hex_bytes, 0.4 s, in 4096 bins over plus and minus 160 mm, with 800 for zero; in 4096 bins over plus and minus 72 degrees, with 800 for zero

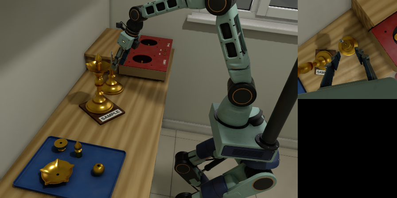R -99 577 1131, -31 94 16, 47 0 88, 57. Base. Camera 739, 5 57 82, 100 -9 0

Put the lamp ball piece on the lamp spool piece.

7C77F1775800800800955800800800
